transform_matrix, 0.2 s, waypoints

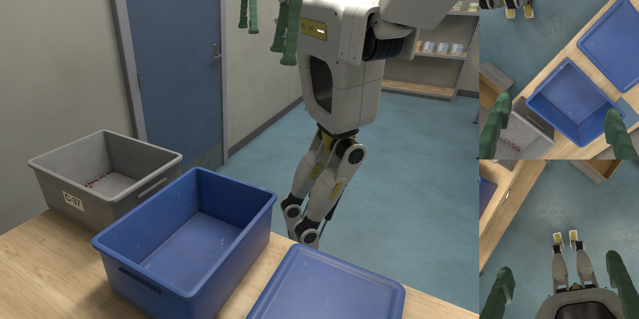R 354 32 541, 0 0 -100, 0 -100 0, 124. L 389 454 537, 9 -2 -100, 18 98 0, 124. Camera 663 1147 680, -21 -84 -49, -97 24 1
right matrix: 1.000 -0.001 -0.001 0.354 -0.001 -1.000 -0.001 0.032 -0.001 0.001 -1.000 0.541; gripper: 0.124
left matrix: -0.980 0.178 0.085 0.389 0.177 0.984 -0.017 0.454 -0.087 -0.001 -0.996 0.537; gripper: 0.124

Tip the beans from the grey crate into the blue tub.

right matrix: 1.000 -0.001 0.000 0.354 -0.001 -1.000 -0.002 0.034 0.000 0.002 -1.000 0.541
left matrix: -0.897 0.393 0.202 0.388 0.391 0.919 -0.053 0.502 -0.207 0.031 -0.978 0.515; gripper: 0.116
